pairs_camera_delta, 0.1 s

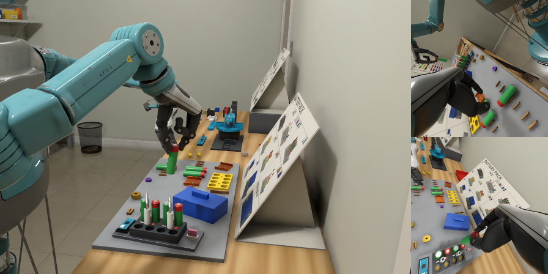R -61 16 745, -17 91 37, 88 -3 47, 5, tips 15 31 124, 16 59 125, 7 44 63. L -100 43 1127, 33 92 20, 18 -27 95, 13, tips 15 -27 124, 15 -67 125, 6 -43 72. Camera 442, 2 -96 -28

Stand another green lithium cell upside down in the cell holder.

R: position x=-2 y=+25 z=-23 rotation rx=-4.7 ry=+1.3 rz=-6.5 grip=-5 thumb thumb_x=+1 thumb_y=+12 thumb_z=-4 index index_x=+1 index_y=-11 index_z=-4 middle middle_x=+0 middle_y=+0 middle_z=+0 | L: position x=+2 y=+4 z=+20 rotation rx=+0.4 ry=-2.2 rz=+0.4 grip=+1 thumb thumb_x=+0 thumb_y=+0 thumb_z=+0 index index_x=+0 index_y=+0 index_z=+0 middle middle_x=+0 middle_y=+0 middle_z=+1
